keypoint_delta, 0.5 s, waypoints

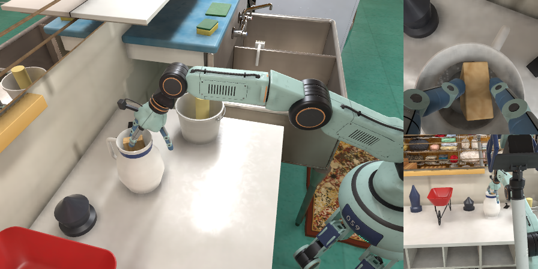R -210 637 643, -55 84 -3, 31 24 92, 87, tips 0 -15 149, 17 20 157, -98 56 126. Camera 832, -1 69 72, 100 1 0

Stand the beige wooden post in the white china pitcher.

R494537506506504512498497486t500505498i495492499m500500500
